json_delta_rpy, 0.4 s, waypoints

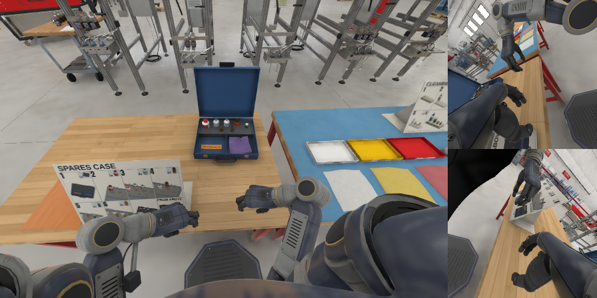R 254 -129 122, 4 8 -100, 34 93 8, 45, tips 15 17 124, 23 77 125, 6 77 125, -10 40 66, -22 39 59. L 221 102 147, 3 -8 -100, -33 94 -9, 44, tips 14 -17 124, 24 -76 125, 6 -76 125, -10 -40 66, -22 -39 60. Base. Head -8 52. Camera 105 -10 690, 61 -9 -79, -14 -99 0

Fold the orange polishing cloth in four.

{"right": {"position": {"x": 0.6, "y": -1.8, "z": -0.3}, "rotation": {"roll": 0.1, "pitch": 0.0, "yaw": 0.0}, "grip": 0.47, "thumb": {"thumb_x": 0.1, "thumb_y": -0.2, "thumb_z": 0.0}, "ring": {"ring_x": 0.0, "ring_y": 0.1, "ring_z": -0.7}, "little": {"little_x": 0.5, "little_y": 0.3, "little_z": -0.8}}, "left": {"position": {"x": 0.7, "y": -2.0, "z": 0.1}, "rotation": {"roll": 0.1, "pitch": 0.0, "yaw": 0.0}, "thumb": {"thumb_x": 0.1, "thumb_y": 0.2, "thumb_z": 0.0}, "index": {"index_x": 0.0, "index_y": -0.1, "index_z": 0.0}, "middle": {"middle_x": 0.0, "middle_y": -0.1, "middle_z": 0.0}, "ring": {"ring_x": -0.1, "ring_y": 0.1, "ring_z": 0.0}, "little": {"little_x": 0.2, "little_y": 0.2, "little_z": -0.5}}, "base": {"forward": -12.6, "left": 40.5, "turn_left": -1.5}, "head": {"pan": -0.1, "tilt": 0.0}}
